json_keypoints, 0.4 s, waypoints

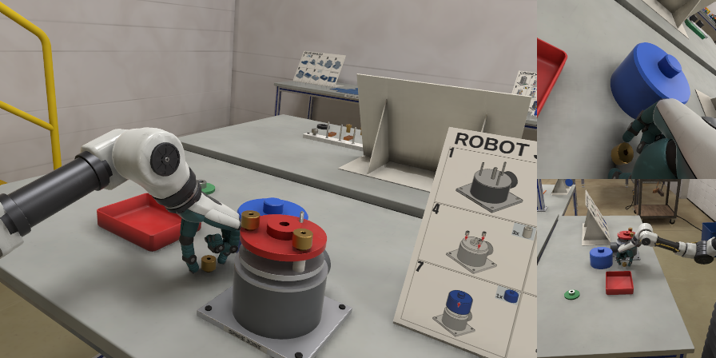R 537 -471 18, 0 0 -100, 96 -27 0, 22, tips 15 21 124, 15 72 125, 6 43 74, -10 40 66, -22 39 58. Base. Camera 79 -900 387, 77 54 -33, 60 -80 8
{"arm": {"points": [537.4, -470.5, 138.5, 517.0, -465.2, 18.5, 557.4, -476.4, 18.4], "thumb": [15.5, 20.7, 124.1], "index": [15.4, 72.4, 125.0], "middle": [6.5, 43.0, 73.9], "ring": [-9.9, 39.9, 65.5], "little": [-21.5, 39.4, 58.2]}, "base": [0.0, 0.0, 0.000]}

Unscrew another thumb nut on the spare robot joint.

{"arm": {"points": [536.0, -471.8, 152.4, 515.5, -466.4, 32.4, 556.2, -477.7, 32.4], "thumb": [15.6, 20.6, 124.1], "index": [15.4, 73.0, 125.0], "middle": [6.5, 43.1, 74.1], "ring": [-9.9, 39.9, 65.0], "little": [-21.6, 39.4, 59.4]}}
